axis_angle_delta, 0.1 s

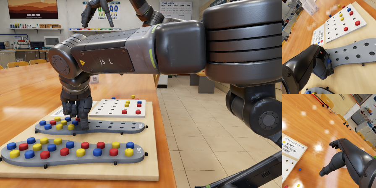R 583 -117 322, 0 0 -100, 100 0 0, 96, tips 15 -12 123, 21 106 124, 4 106 125, -13 107 122, -28 104 102. L 528 264 17, 0 0 -100, -34 94 0, 7, tips 18 -31 106, 18 -61 107, 6 -45 63, -10 -43 56, -22 -42 51. Camera 345 770 230, 6 -97 -22, -100 -6 1

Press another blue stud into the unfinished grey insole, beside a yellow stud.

right position: 0.0 0.0 0.0; rotation: 0.50 -0.86 0.04 0.1
left position: 0.0 0.0 0.2; gripper: 1.1; thumb: 0.0 0.3 0.1; index: -0.1 -0.2 0.0; middle: 0.0 0.0 0.0; ring: 0.0 0.0 0.0; little: 0.1 0.0 0.1
